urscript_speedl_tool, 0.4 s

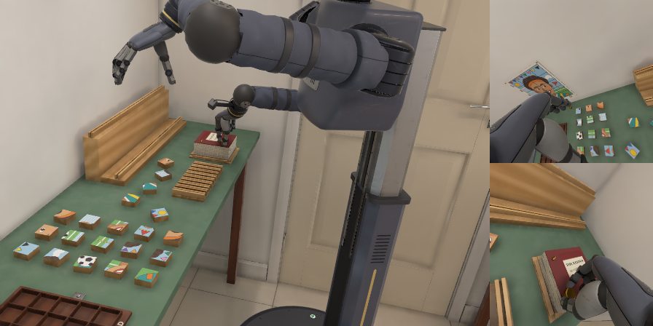R -29 613 1483, 0 100 0, -47 0 89, 7, tips 15 30 125, 17 60 125, 7 45 70, -10 42 62, -21 40 56. L -205 288 1035, 0 100 0, 99 0 16, 96, tips 15 12 123, 21 -106 124, 4 -106 125, -13 -107 122, -28 -104 102. Base. Camera 1470, 3 42 91, 100 -8 0

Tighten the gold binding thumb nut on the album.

speedl(in_tool([0.000, 0.000, 0.000, 0.00, 0.00, 0.00]), a=5) # right
rq_move(217) # right
set_thumb([0.000, -0.032, 0.004]) # right
set_index([-0.006, 0.031, 0.004]) # right
set_middle([0.000, 0.000, 0.000]) # right
set_ring([0.000, 0.000, 0.000]) # right
set_little([0.000, 0.000, 0.000]) # right
speedl(in_tool([0.000, 0.000, 0.000, 0.00, 0.00, 0.00]), a=5) # left
rq_move(0) # left
set_thumb([0.000, 0.000, 0.000]) # left
set_index([0.000, 0.000, 0.000]) # left
set_middle([0.000, 0.000, 0.000]) # left
set_ring([0.000, 0.000, 0.000]) # left
set_little([0.000, 0.000, 0.000]) # left
set_base([0.000, 0.000, 0.000])
